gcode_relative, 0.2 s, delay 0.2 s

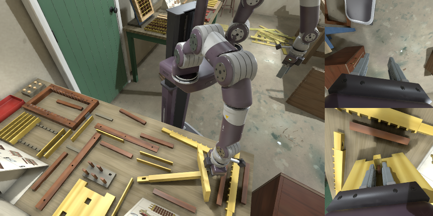R 403 -347 100, -4 -5 -100, 78 -63 0, 22. L 333 332 274, 0 0 -100, 1 100 0, 54. Base. Camera 471 -698 845, -49 44 -75, 65 76 2

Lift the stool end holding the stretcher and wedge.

T1 G91 G1 X-1.7 Y-0.1 Z17.7
